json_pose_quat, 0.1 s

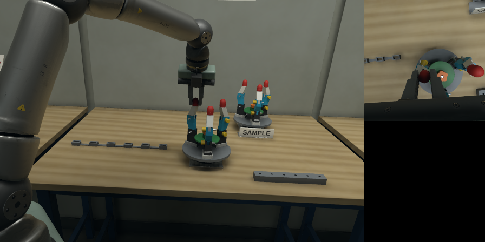R 620 92 203, 20 20 -96, 69 -72 0, 19. Base. Camera 19 -498 465, 63 68 -37, 74 -67 3
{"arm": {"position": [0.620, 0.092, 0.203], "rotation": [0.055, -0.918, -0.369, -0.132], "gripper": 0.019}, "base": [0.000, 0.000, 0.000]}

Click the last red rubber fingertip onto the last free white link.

{"arm": {"rotation": [0.055, -0.918, -0.369, -0.131], "gripper": 0.029}}
